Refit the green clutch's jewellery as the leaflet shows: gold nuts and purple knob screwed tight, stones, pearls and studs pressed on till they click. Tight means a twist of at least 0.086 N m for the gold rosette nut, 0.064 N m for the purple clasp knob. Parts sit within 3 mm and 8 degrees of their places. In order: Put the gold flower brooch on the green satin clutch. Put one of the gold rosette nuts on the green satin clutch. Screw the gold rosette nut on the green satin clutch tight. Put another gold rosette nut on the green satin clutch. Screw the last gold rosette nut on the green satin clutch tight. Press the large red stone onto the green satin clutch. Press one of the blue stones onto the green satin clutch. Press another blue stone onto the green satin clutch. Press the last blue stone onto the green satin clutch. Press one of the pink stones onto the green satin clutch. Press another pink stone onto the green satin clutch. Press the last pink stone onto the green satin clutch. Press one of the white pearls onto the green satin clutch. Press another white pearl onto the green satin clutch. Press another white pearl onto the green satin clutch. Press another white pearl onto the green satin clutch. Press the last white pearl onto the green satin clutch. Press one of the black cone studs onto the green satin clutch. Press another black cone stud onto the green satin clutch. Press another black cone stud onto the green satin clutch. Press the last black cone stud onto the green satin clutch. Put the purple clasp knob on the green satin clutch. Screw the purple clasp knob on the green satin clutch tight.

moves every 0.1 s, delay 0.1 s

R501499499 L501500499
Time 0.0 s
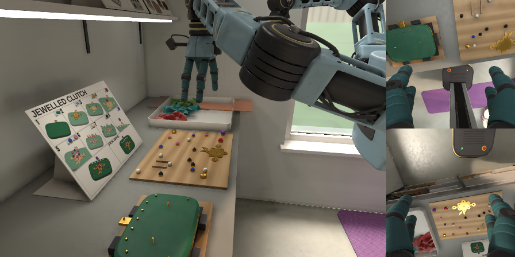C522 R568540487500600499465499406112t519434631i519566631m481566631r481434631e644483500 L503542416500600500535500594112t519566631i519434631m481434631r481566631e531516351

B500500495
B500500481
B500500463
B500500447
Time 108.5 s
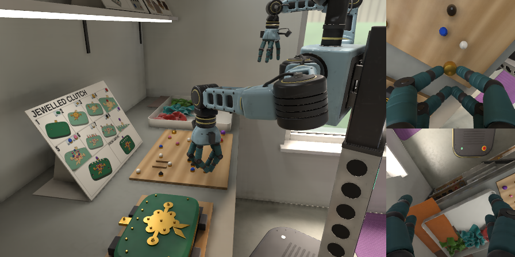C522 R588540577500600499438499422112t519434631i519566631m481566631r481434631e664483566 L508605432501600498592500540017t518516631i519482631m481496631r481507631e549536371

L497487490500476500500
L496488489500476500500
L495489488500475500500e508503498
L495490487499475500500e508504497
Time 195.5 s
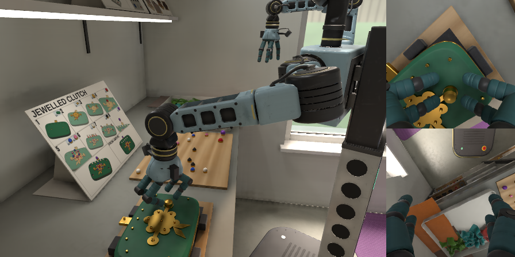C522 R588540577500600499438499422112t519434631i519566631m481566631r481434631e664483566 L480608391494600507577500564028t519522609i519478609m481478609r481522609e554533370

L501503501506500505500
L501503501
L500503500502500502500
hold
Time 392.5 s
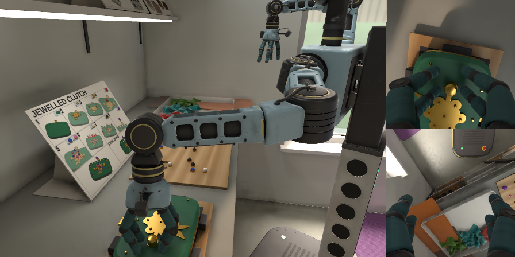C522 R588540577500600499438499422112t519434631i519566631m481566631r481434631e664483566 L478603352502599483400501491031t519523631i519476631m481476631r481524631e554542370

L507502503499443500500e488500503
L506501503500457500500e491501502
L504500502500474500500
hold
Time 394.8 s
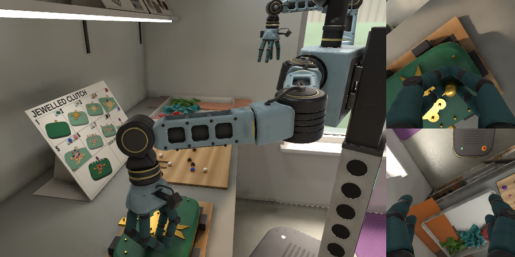C522 R588540577500600499438499422112t519434631i519566631m481566631r481434631e664484566 L481604354513598488429500430000t519505631i519492631m481483631r481517631e549542371

L501499500500504500500m500526487r500474487
L500500499500511500500
L499500498500521500500
L498499498500532500500
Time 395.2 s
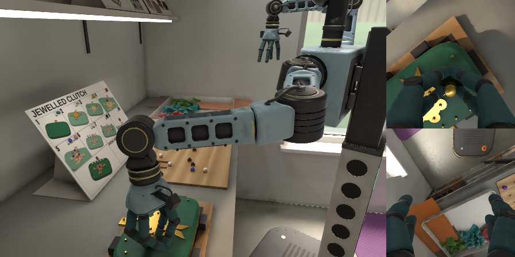C522 R588540577500600499438499422112t519434631i519566631m481566631r481434631e664484566 L480604354512598487424501435000t519503630i519493630m481484631r481516631e549542371

L497499497500540500500e507500498
L496499498500545500500e508502498
L495499498500542500500
L496499499500536500500
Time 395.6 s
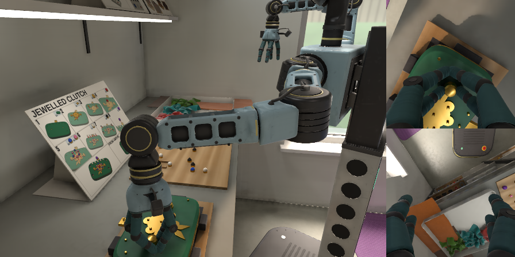C522 R588540577500600499438499422112t519434631i519566631m481566631r481434631e664483566 L479604353506598483404501473000t519503630i519493630m481484631r481516631e551542370

L498499500500525501500
L499499500500514501500
hold
hold
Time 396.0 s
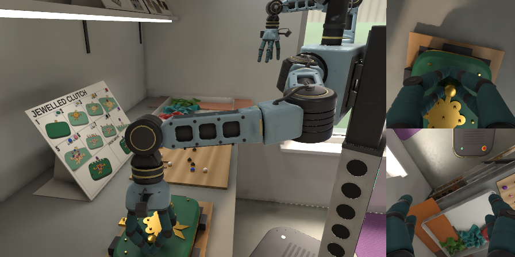C522 R588540577500600499438499422112t519434631i519566631m481566631r481434631e664482566 L478604352501598482400501500000t519503630i519493630m481484631r481516631e553542370

hold
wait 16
L500499500500507500500
L499499500500516500500
L498499501500528500500
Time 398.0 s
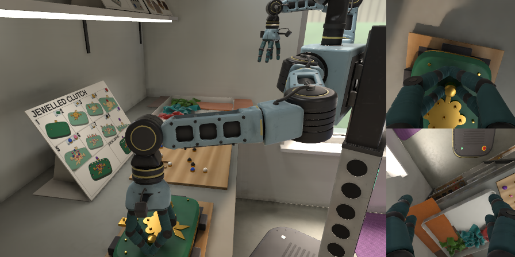C522 R588540577500600499438499422112t519434631i519566631m481566631r481434631e664482566 L478604352500598482400501502000t519503630i519493630m481484631r481516631e553542370

L497499501500536500500e507502498
L497499502500536500500
L497499502500530500500
L499498502500519501500
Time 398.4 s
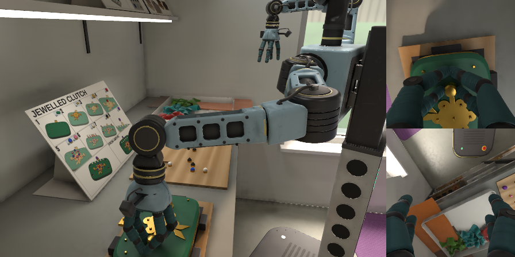C522 R588540577500600499438499422112t519434631i519566631m481566631r481434631e664483566 L476604353495598483406501535000t519503630i519493630m481484631r481516631e555542369

hold
hold
L501499500
hold
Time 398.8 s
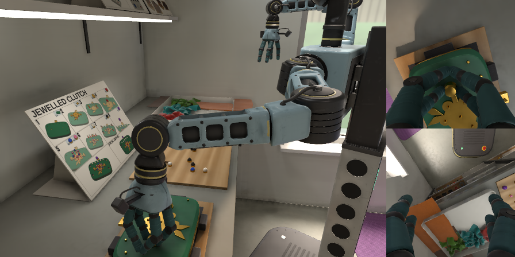C522 R588540577500600499438499422112t519434631i519566631m481566631r481434631e664483566 L476604353491598484414500550000t519503630i519493630m481484631r481516631e556542369

L501499500500500500500
hold
hold
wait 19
L500498501500507500500
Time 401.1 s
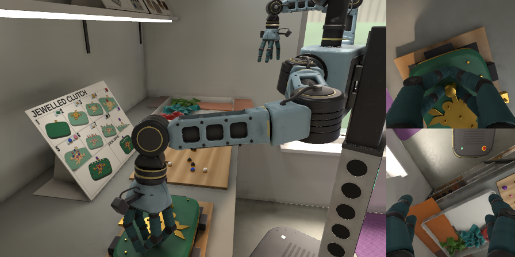C522 R588540577500600499438499422112t519434631i519566631m481566631r481434631e664483566 L476604353491598484414500550000t519503630i519493630m481484631r481516631e556542369

L499498502500516500500
L498498503500528500500e504501499
Re500498500 L498499504500536500500e505503499
L498499504500536500500e505504500
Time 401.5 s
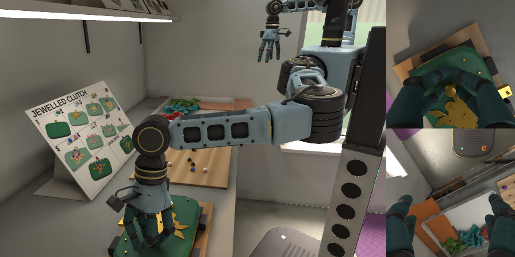C522 R588540577500600499438499422112t519434631i519566631m481566631r481434631e664483566 L475604353489598486425501566000t519503630i519493630m481484631r481516631e557542369

Re500497500 L499499504500530500500
L500499502500519501500e502501499
hold
hold
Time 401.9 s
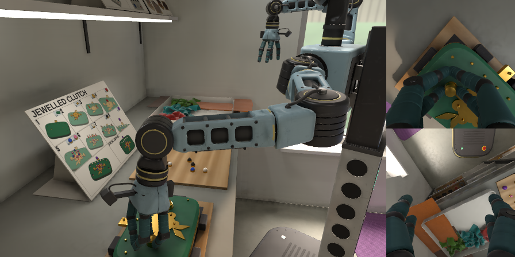C522 R588540577500600499438499422112t519434631i519566631m481566631r481434631e664483566 L474604355485598490449501586000t519503630i519493630m481484631r481516631e558543369

L501498500500501500500
hold
hold
hold
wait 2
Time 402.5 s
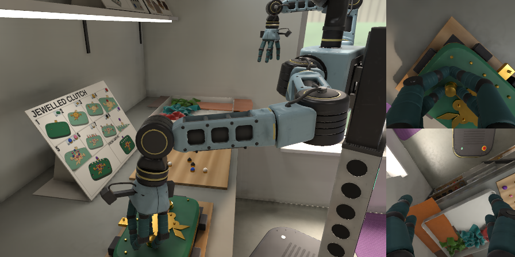C522 R588540577500600499438499422112t519434631i519566631m481566631r481434631e664484566 L474604355485598490451501587000t519503630i519493630m481484631r481516631e558543369

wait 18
Lt500486492i500522487m500525488r500476488
Lt500495496i500513493m500517493r500483493
Lt500509500i500496499m500503498r500497498
Lt500518501i500485501m500494500r500506500
Lt500516501i500484501m500493500r500506500
L501499501t500511501m500493500r500506500
Lm500497500r500503500
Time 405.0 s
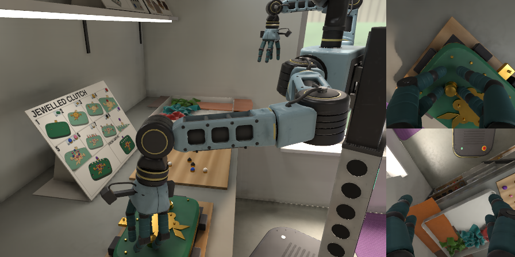C522 R588540577500600499438499422112t519434631i519566631m481566631r481434631e664484566 L474604354485598490451501587019t519518631i519483631m481480631r481520631e558542369

Lr500501500
L501499500500498500500
L502499499500489500500
L503499498500477500500
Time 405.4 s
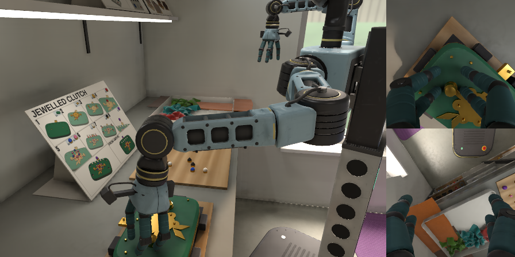C522 R588540577500600499438499422112t519434631i519566631m481566631r481434631e664484566 L474604355485598490450501586028t519522631i519478631m481477631r481523631e558542369

L504498497500460500500e495499501
L506498496500447500500e492500502
L507498496500439500500e490499502
L508499497500436500500e488498503
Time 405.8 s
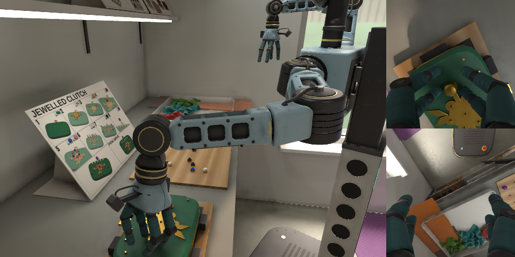C522 R588540577500600499438499422112t519434631i519566631m481566631r481434631e664484566 L475604353490598485418501557029t519522631i519477631m481477631r481523631e557542369

L509500498499435500500e488499503
L509499500499435500500e487500504
Re500501500 L509499501499435500500e487501504
L509499503500437500500e488502504
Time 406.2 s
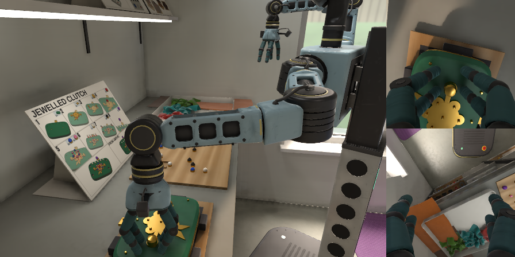C522 R588540577500600499438499422112t519434631i519566631m481566631r481434631e664484566 L478604352503598482401501488029t519522631i519477631m481477631r481523631e553542370

L508500504500446500500
L506499503500458500500
L504499502500474500500
hold
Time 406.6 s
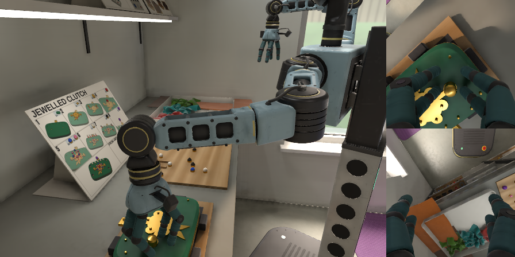C522 R588540577500600499438499422112t519434631i519566631m481566631r481434631e664483566 L480604353512598487424500435029t519522631i519477631m481477631r481523631e550542371

hold
hold
hold
Lt500495500i500504500m500504500r500495500
hold
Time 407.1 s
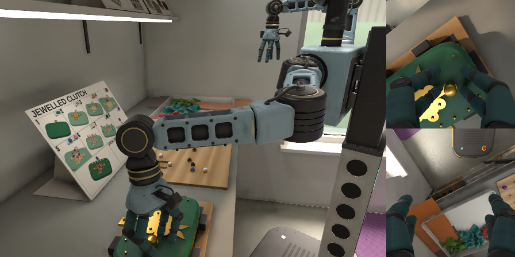C522 R588540577500600499438499422112t519434631i519566631m481566631r481434631e664483566 L480604354513598488429500430028t519522631i519478631m481477631r481523631e549542371

Lt500495500i500504500m500504500
Lt500495500i500504500m500504500r500495500
Lt500495500i500504500m500504500r500495500
Lt500495500i500504500m500505500
